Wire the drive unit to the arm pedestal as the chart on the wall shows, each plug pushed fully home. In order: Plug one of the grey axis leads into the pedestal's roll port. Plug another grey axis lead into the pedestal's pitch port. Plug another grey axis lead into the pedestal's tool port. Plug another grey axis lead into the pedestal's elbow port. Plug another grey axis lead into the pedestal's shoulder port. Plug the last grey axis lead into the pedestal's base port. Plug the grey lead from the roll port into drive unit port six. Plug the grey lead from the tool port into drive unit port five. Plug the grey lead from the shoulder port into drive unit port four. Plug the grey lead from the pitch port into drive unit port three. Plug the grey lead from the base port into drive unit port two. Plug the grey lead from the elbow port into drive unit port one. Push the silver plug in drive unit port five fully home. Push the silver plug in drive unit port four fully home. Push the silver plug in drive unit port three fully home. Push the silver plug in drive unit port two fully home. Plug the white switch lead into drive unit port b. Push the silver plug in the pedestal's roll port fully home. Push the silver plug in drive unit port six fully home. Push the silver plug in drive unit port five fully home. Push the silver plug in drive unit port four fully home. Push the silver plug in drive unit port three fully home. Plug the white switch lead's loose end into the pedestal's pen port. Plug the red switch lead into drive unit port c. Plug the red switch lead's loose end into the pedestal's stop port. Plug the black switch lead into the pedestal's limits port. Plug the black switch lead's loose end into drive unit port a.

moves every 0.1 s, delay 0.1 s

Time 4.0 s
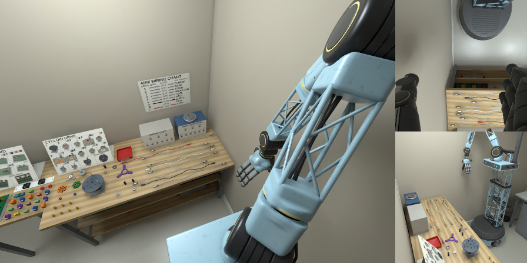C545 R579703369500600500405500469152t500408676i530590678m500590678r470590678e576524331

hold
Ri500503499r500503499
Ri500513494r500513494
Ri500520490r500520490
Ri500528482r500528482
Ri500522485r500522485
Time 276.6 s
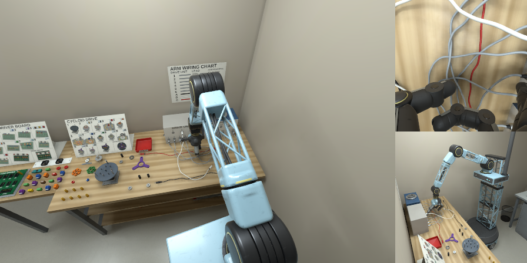C545 R496753449500600500484500599108t500479658i530622659m500611667r470475619e508585388

Ri500490508
Ri500493505
hold
hold
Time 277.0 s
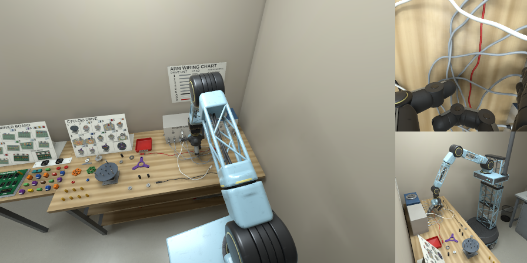C545 R496753449500600500484500599108t500479658i530611668m500611667r470475619e508585388

hold
R500508501
R500515502
R500518501
R499514502
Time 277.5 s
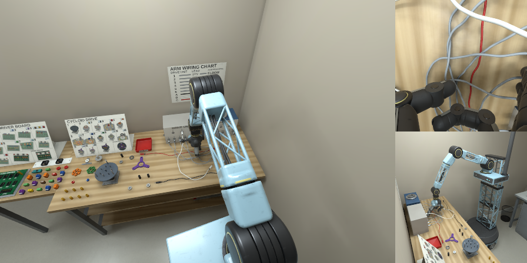C545 R496757449500600500484500599108t500479658i530611668m500611667r470475619e508588389

R499508504
R499503508
R499498509
R499496509
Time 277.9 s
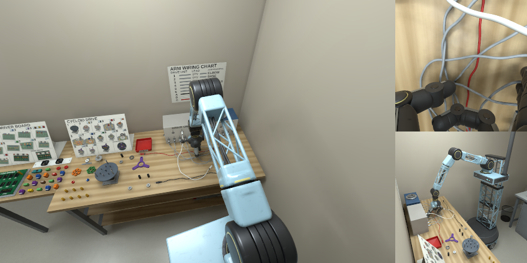C545 R495760451500600500484500599108t500479658i530611668m500611667r470475619e507592390

R499493508
R499493507
Ri500503497m500505498
Ri500507494m500507496
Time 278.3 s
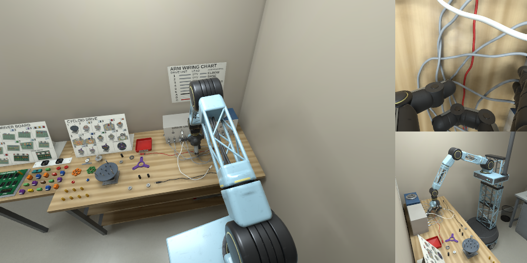C545 R495758454500600500484501599103t500479658i530607670m500606671r470475619e507592391

Ri500510492m500511493
Ri500514490m500511492
Ri500511493m500508494
R499498505
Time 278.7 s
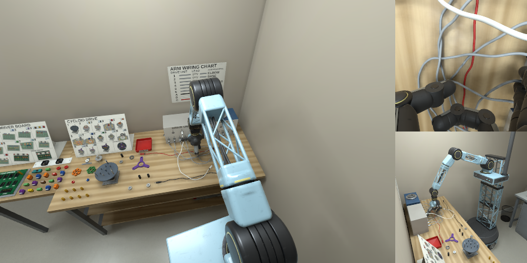C545 R495758453501600499483501599106t500479658i530608668m500608669r470475619e507592391

R499497506
R499498504
R499500500
R500501496
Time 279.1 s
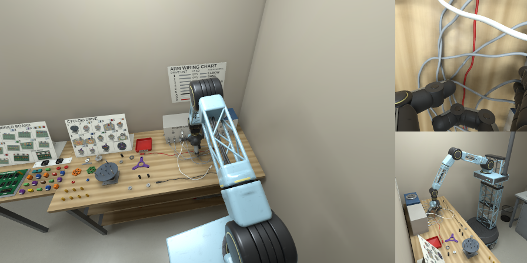C545 R495758453501600499483501599106t500479658i530609668m500609669r470475619e507592391

R501500493
R501498491
R502497489i500494505m500498502
R502493490m500496503
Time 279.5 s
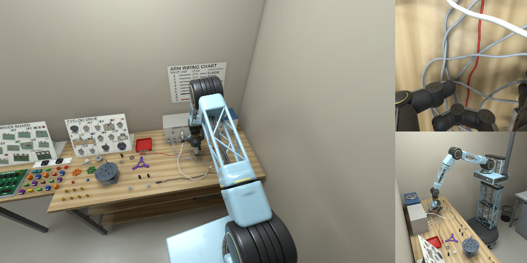C545 R495758450500600500483500599112t500479658i530617663m500614665r470475619e507590390

R501486492i500493505
R496482495499499503500i500498501m500498501
R487485497498498509500i500501499
R481495499497497514500
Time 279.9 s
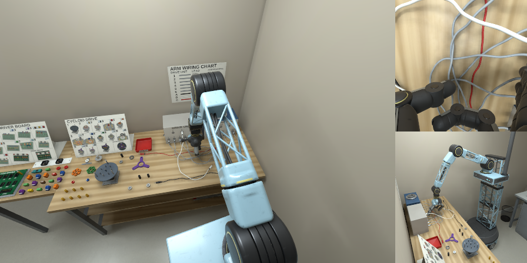C545 R495753448498600500483500598107t500479658i530609669m500610668r470475619e509584388

R478505500497496515500
R482508500497497512500
R489505499
hold
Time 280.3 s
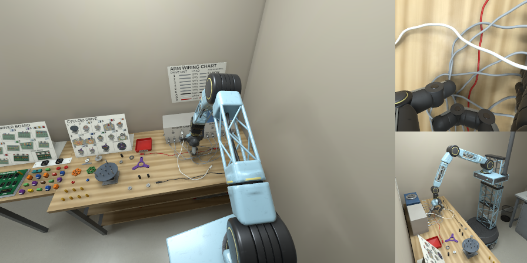C546 R486754447481598495479500598108t500479658i530610668m500610668r470475619e523587392

hold
R500501500
hold
hold
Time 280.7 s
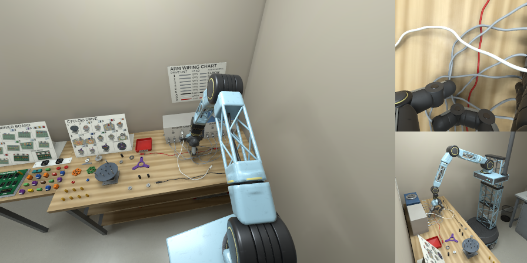C545 R486754447480598495479500598108t500479658i530610668m500610668r470475619e525588392

R499507502
R499514503
R498517502
R498513502
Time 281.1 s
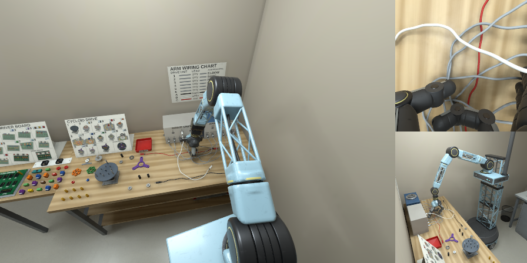C546 R486759448480598495479501598108t500479658i530610668m500610668r470475619e525592394

R498509504
R499504508
R499498510
R499495509
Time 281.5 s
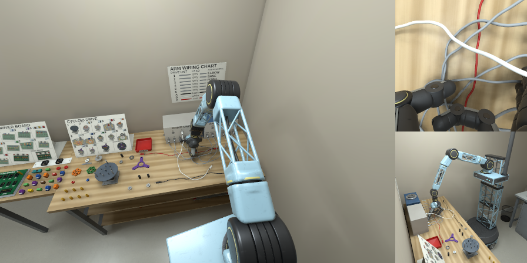C546 R485761450480598495479501598108t500479658i530610668m500610668r470475619e524595395

R499493508
R499494508m500503498
R499495506i500504497m500507495
Ri500509494m500513491
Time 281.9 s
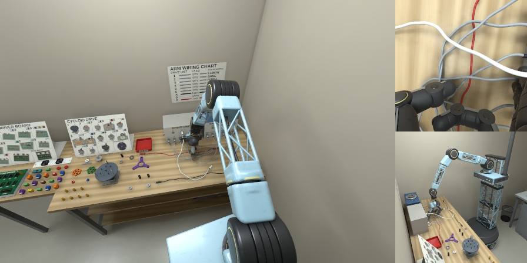C545 R485759453480598495478501598102t500479658i530606671m500604672r470475619e524595395

Ri500513491m500516489
Ri500515490
Ri500516489m500516489
R500498504
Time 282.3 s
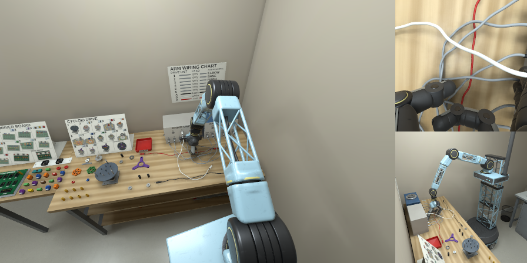C545 R485759452480598494478502598105t500479658i530611668m500608670r470475619e524595395

R500499502
R500499498
R501499495
R501498492
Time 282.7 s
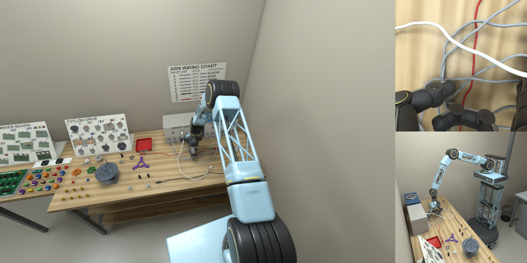C546 R485759451481598494479502598110t500479658i530618663m500613666r470475619e524595395

R502496490i500504497m500496502
R503491490m500495503
R504484493i500502498m500494504
R506478496
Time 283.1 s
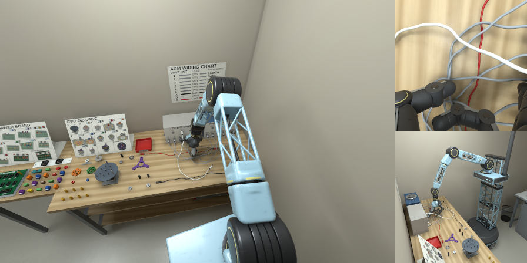C545 R486757447480598495479501598109t500479658i530622660m500612667r470475619e525591394

R507472500
R508468500500499497500
R506463501500499492500
R499461499500499486500e456468478
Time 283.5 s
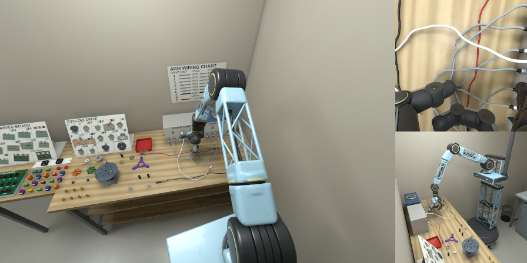C546 R489745447482598496478500598108t500479657i530622659m500611668r470475619e526582390

R490462498501499483500e447473476
R479470498501498481500e444484478
R469482497500498480500e442499482
R461492497501499480500e438511484
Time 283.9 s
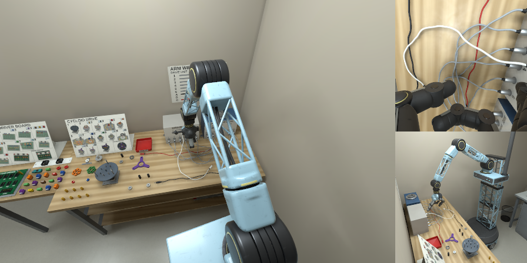C545 R482731447507600497477505597108t500479657i530622659m500611668r470475619e503571380

R460498496501499480500
R464500496501498483500
R470501497501499488500
R481501499501499492500
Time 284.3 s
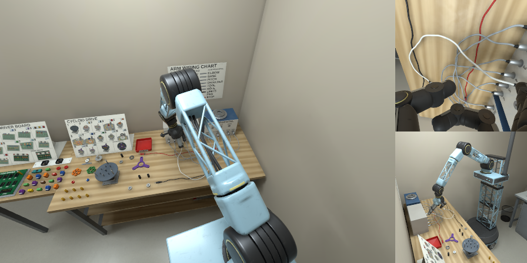C545 R469730445529596499477508597108t500479657i530622659m500611668r470475619e482578374

R492501499
R498500499
R500500500
hold
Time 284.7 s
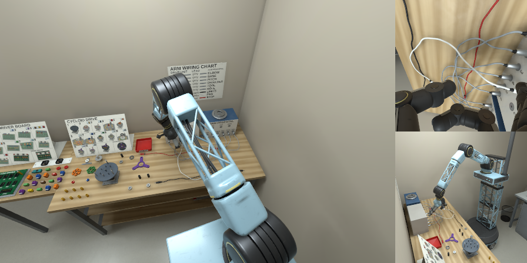C545 R467730445532595499477509597108t500479657i530622659m500611668r470475619e478580373

Ri500495504m500498501
Ri500489508m500499500
Rm500501500
Ri500493505m500501499
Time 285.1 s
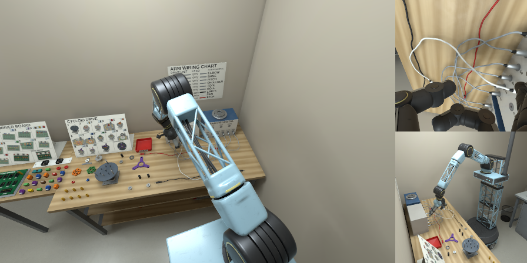C545 R467731445532595499477509597106t500479657i530615664m500609668r470475619e478580373

Rm500501500
hold
hold
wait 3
R503509501
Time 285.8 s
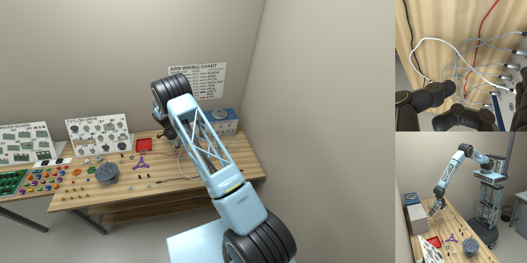C545 R467731445532595499477509597108t500479658i530611668m500611668r470475619e478580373

R507519502
R510529502
R511531502
R511530502
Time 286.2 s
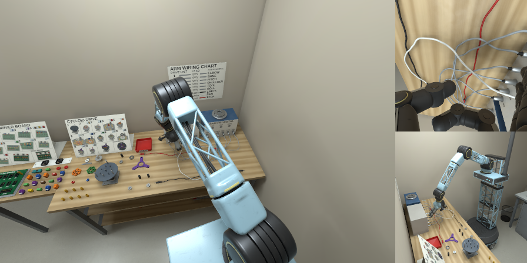C546 R469739445532595499477509597108t500479658i530611668m500611668r470475619e478585375

R510526502
R508520502
R505513501
R503507500
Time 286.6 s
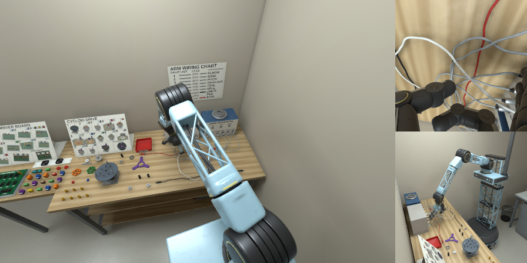C545 R473749446532595499477509597108t500479658i530611668m500611668r470475619e478593379

hold
hold
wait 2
R503506501
R506512502
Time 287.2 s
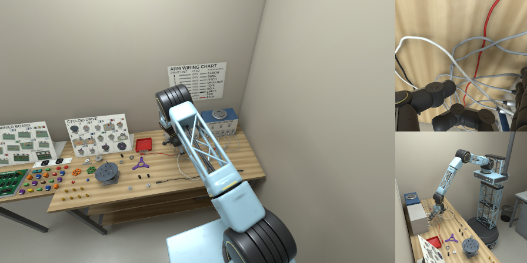C545 R473750446532595499477509597108t500479658i530611668m500611668r470475619e478593379

R507516501
R504514501
R501509503
R499503507
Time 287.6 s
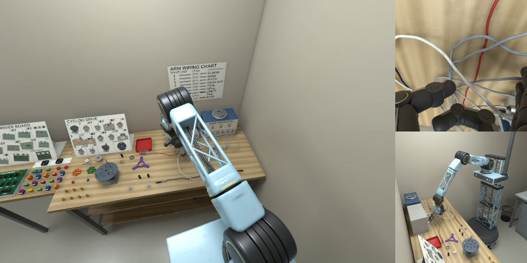C546 R475755447532595499477509597108t500479658i530611668m500611668r470475619e479598380

R499499509
R499497509
R498495508m500500499
R497494506m500504497
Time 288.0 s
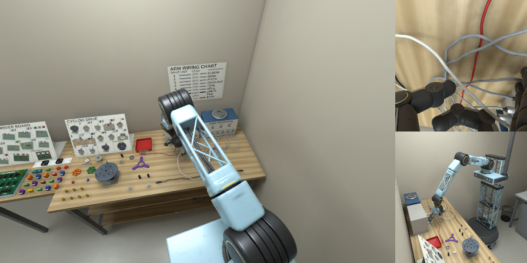C545 R475756450532595499477509597107t500479658i530611668m500609669r470475619e479600382

Ri500503498m500506495
R499498503i500506496m500510493
R500499503i500508494m500512492
Ri500511492m500516489
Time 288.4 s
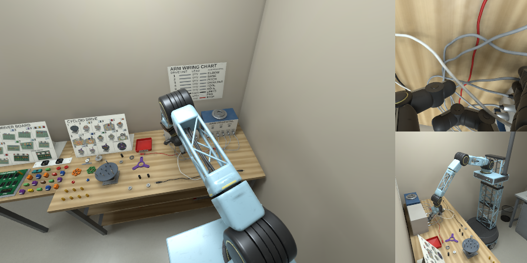C545 R474754451533595499477509597103t500479658i530608670m500605671r470475619e480600382

Ri500512491
R498499504i500513490m500516489
R497498505
R497498504
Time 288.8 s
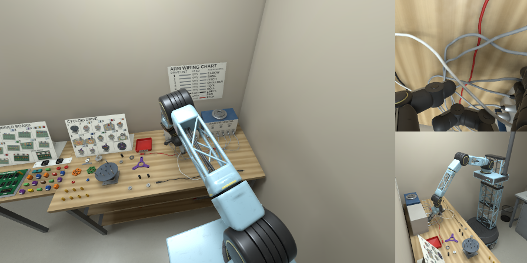C545 R475755450533594498477510597106t500479658i530610668m500608669r470475619e480600382

R497498502
R498499498
R499499495
R499497492
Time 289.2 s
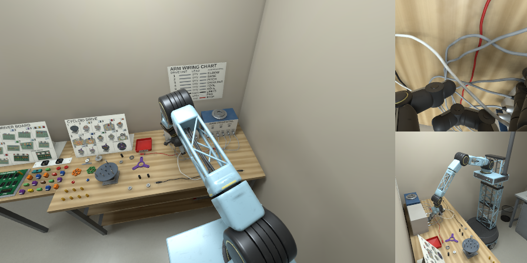C545 R475755449533594498477510597110t500479658i530614665m500612667r470475619e479600382

R499494491i500492506m500501499
R497488491i500491508m500502498
R494480493i500492507
R491472495i500497502m500502498
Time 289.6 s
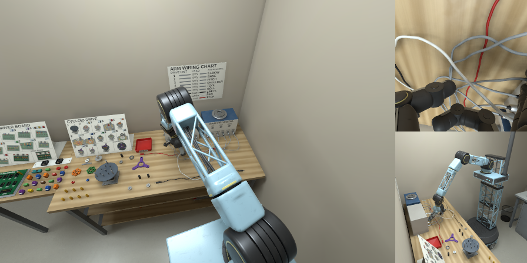C545 R475753446532595499477509597114t500479658i530614665m500617664r470475619e478596380

R489463495
R488460495
R487460496
R489466497
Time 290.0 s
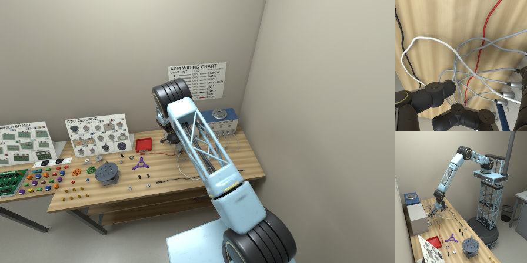C545 R470737444532595500476508597116t500479658i530610668m500618662r470475619e478582374

R491472498
R494481498
hold
hold
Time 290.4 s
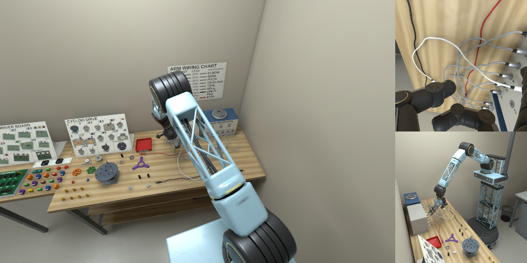C545 R466727443532595500477508597116t500479658i530611668m500619662r470475619e478576371

hold
hold
R508493493t500485508i500514489m500470516r500512528
R518488486500499501500t500481505m500467516r500572563
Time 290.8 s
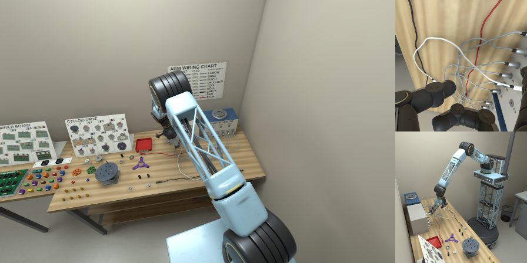C545 R466727443532595499477509597116t500479658i530611667m500618662r470475620e478576370

R531487479500494503500t500487499m500468513r500647535e522467493
R541493476500488505500t500497495m500481504r500638507e531464495
R547499476499484506500t500502496m500487501
R549503476499483507500m500488500
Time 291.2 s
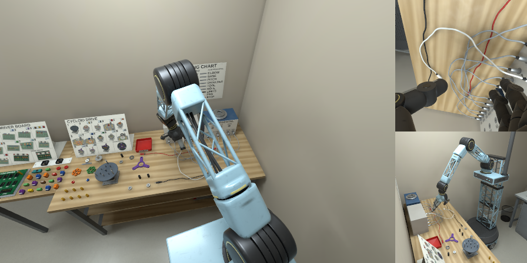C545 R477723436529596502468507595095t500465660i530624657m500583678r470597676e485565368

R550506476499482507500m500489500
R550509477500482507500t500501500m500489500
R548514478500482507500m500489500
R545521479499483507500t500500499m500488500
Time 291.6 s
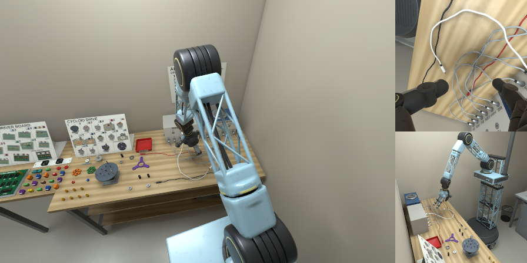C545 R499726425517598508442503581077t500467658i530624657m500567678r470621660e505554369

R538530482499483507500m500488500
R531538485499483507500m500488500
R522539488500486506500m500489500
R515536491500491505500t500500501m500488495
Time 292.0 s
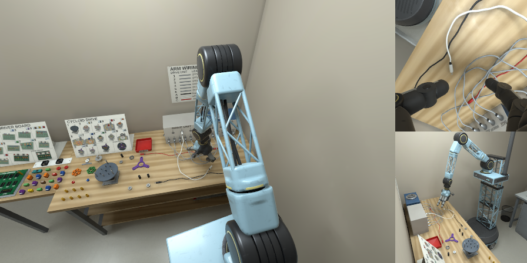C545 R512737419507599510425498567064t500468657i530624657m500555678r470621660e517558376

R510529493500495503500t500501501m500488490
R507522495m500489486
R504512498t500502500m500490486
R501504499m500490491
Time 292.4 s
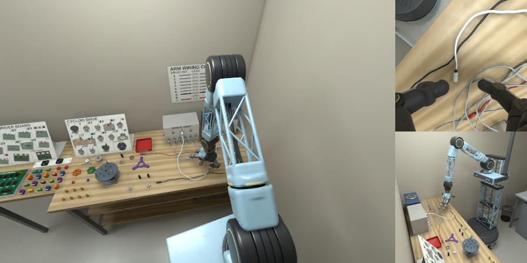C546 R517750416501600510420495559047t500468657i530624657m500539669r470621660e521567382

Rt500502501m500490496
Rt500502501m500490499
Rt500503502m500489500
Rt500505501m500495500
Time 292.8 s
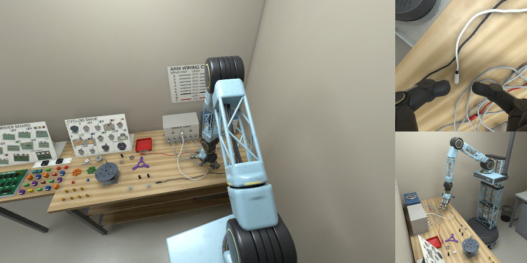C545 R518751416501600510420495559032t500471657i530624657m500526660r470621660e521568383

Rm500495500
Rm500497500
Rt500503500
Rt500504500
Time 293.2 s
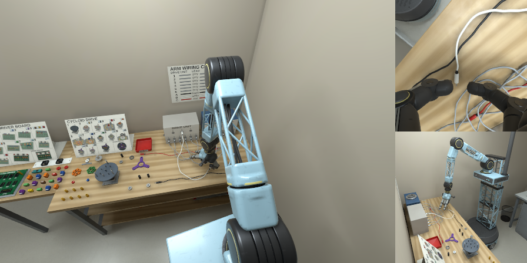C545 R518751416501599510420495560020t500475658i530624657m500519660r470621660e521568383

Rt500501500
R500503500t500503498i500498502m500494497r500503498
R500511500501500501500t500501500i500501500m500499500r500504496
R500520500502500502500t500502499i500500501m500497499r500503497
R501525500502500502500t500502500i500501499m500503501
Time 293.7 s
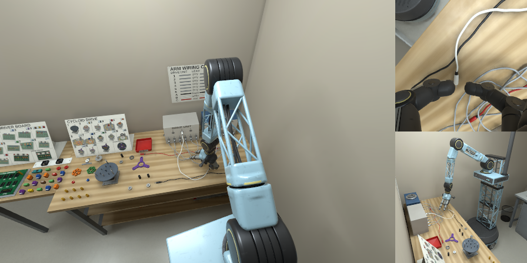C545 R517755416500599511420493559015t500478658i530625657m500516659r470624658e520572385

R501525500502500502500r500501499
R500521500502500502500i500501499
R500515499i500504496
R500508499
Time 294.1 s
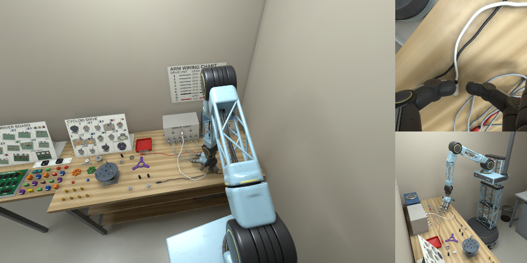C545 R518763416498599513420490559016t500479658i530622660m500518660r470624657e518578388

Ri500503497
Ri500504497
hold
Ri500502498
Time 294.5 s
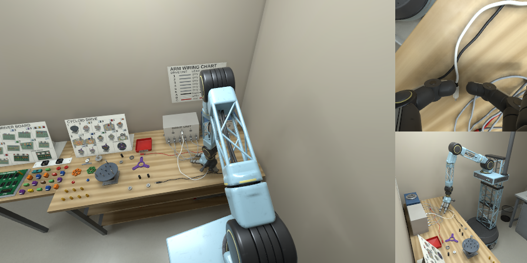C545 R518764416497599513420490559016t500479658i530624657m500519660r470624657e517580388

R503505500
R507511501
R509515502
R507513504
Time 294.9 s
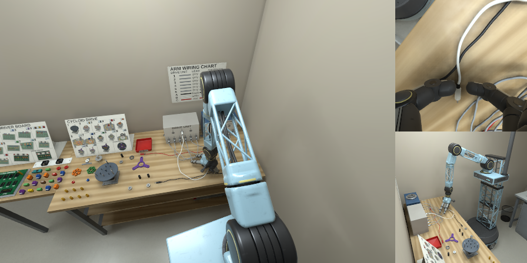C546 R520768416497599513420490559016t500479658i530625657m500519660r470625657e518584390

R503508503
hold
hold
hold
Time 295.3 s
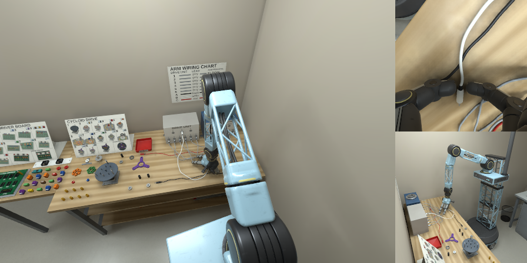C545 R520770417498599513420490559016t500480657i530625657m500519660r470625657e518586391

Rt500501501m500499501
Rt500504500m500496500
Rm500495500
Rt500505500m500495500
Rm500495500
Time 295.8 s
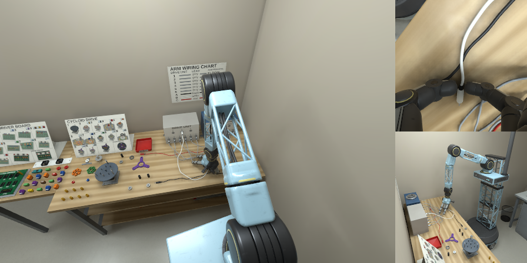C545 R521770417498599513420490559010t500482657i530625657m500515660r470625657e518586391

Rt500504500m500495500
Rt500504500m500495500
Rt500504500m500495500
Rt500504500m500495500
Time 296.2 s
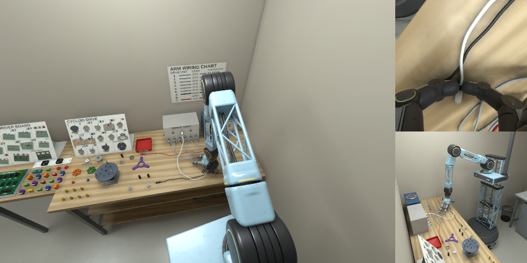C545 R521770417498599513420490559001t500485658i530625657m500510661r470625657e518586391

Rt500502498i500499501m500495497r500499501
Rt500504498i500497503m500494496r500497503
Ri500495504m500494496r500495504
Ri500496503r500495505
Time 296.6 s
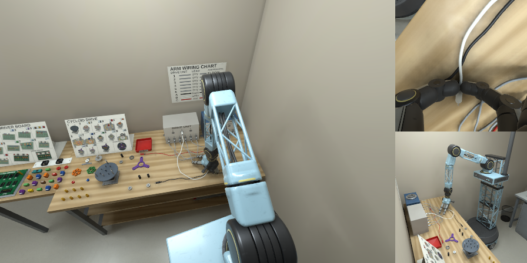C545 R521770417498599513420490559000t500485658i530623658m500508660r470623658e518586391

Rr500496504
Ri500498502r500497502
R500499501i500498502r500499500
R500496501
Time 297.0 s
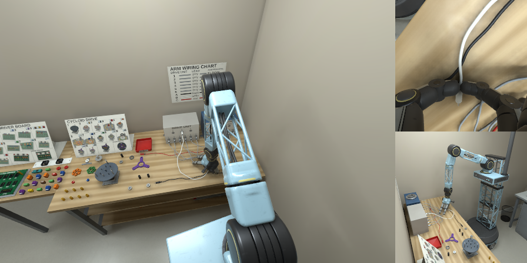C545 R521770417498599513420490559000t500485658i530620661m500508660r470617664e518586391

R500492500
R500489499
R500486499
R500485500
